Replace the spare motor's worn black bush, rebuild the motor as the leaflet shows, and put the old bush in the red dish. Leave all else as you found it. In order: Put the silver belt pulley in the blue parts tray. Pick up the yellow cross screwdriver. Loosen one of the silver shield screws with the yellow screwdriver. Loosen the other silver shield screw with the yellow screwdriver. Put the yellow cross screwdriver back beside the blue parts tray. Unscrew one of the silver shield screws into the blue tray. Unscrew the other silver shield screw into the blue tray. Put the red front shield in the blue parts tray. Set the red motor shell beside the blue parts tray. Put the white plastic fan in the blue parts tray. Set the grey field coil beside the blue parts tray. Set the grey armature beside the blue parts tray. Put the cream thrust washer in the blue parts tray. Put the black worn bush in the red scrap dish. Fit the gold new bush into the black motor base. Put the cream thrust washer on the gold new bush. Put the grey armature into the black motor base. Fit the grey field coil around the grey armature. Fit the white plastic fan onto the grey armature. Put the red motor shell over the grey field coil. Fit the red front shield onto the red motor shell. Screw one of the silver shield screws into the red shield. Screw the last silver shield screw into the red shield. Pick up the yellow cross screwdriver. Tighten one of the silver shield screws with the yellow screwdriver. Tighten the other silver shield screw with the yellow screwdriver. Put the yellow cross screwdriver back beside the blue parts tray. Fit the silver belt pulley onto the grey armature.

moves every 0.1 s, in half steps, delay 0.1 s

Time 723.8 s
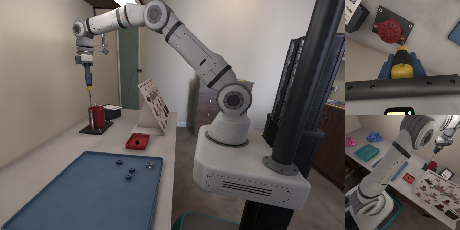C519 R397532449499600498548499412031e485462419

R500498500500432500500
R500500500500414500500
R500500500500410500500
R500500500500408500500
R504498501500408502500
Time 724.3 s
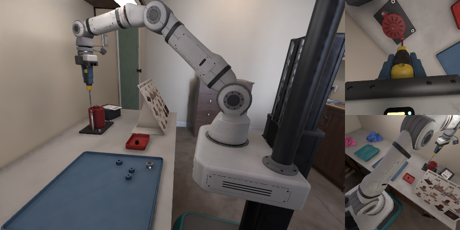C519 R397532448500600498591499458031e485463419

R504498501500410502500
R500498500500410500500
R500500498502408500500
R500500498502408500500
R502496500500410500500
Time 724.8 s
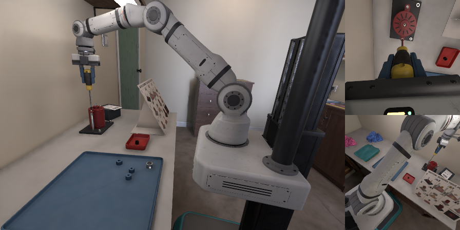C519 R398532448501600499593499536031e485462419

R502498500500410500500
R500500500500408500500
R500498500500408500500
R500498500500408500500
R500500502500410500500
